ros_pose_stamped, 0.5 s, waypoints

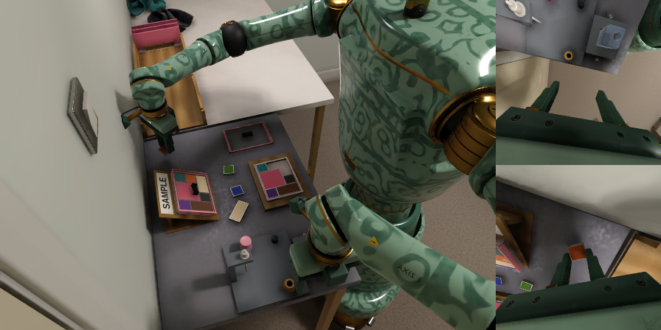R 621 -212 55, 1 0 -100, 51 -86 0, 28. L 381 300 132, 0 0 -100, -100 1 0, 70. Base. Camera 547 514 746, -14 -64 -76, -96 27 -5
right_pose: {position: {x: 0.6206, y: -0.2118, z: 0.0554}, orientation: {x: 0.965, y: 0.264, z: 0.003, w: 0.001}}
right_gripper: {position: 0.0282}
left_pose: {position: {x: 0.3812, y: 0.3004, z: 0.1319}, orientation: {x: -0.705, y: 0.709, z: 0.000, w: 0.001}}
left_gripper: {position: 0.0701}
base: {forward: 0.0000, left: 0.0000, turn_left: 0.000}

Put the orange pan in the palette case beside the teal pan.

right_pose: {position: {x: 0.4526, y: -0.1363, z: 0.0707}, orientation: {x: 0.838, y: 0.546, z: 0.000, w: 0.001}}
right_gripper: {position: 0.0202}
left_pose: {position: {x: 0.3810, y: 0.3004, z: 0.1320}, orientation: {x: -0.705, y: 0.709, z: 0.000, w: 0.001}}
